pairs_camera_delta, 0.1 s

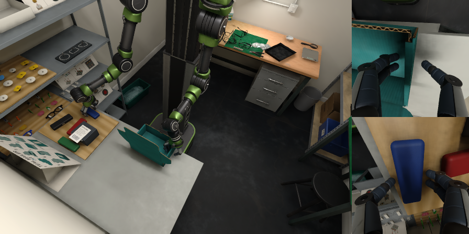R -626 -41 1413, -25 61 75, -52 57 -63, 64, tips 0 -41 146, 12 40 147, -12 40 146. L -29 224 1250, -26 62 74, 83 53 -16, 47, tips 0 32 145, 12 -31 146, -12 -32 146. Base. Camera 1979, 6 -59 -80

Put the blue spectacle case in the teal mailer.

R: position x=+0 y=+0 z=+0 rotation rx=+0.1 ry=+0.0 rz=+0.0 grip=-9 thumb thumb_x=+0 thumb_y=+5 thumb_z=+0 index index_x=+0 index_y=-5 index_z=+0 middle middle_x=+0 middle_y=-5 middle_z=+0 | L: position x=+0 y=+0 z=+0 grip=-8 thumb thumb_x=+0 thumb_y=-4 thumb_z=+0 index index_x=+0 index_y=+5 index_z=+0 middle middle_x=+0 middle_y=+5 middle_z=+0 | base forward=+0 left=+0 turn_left=+0.0
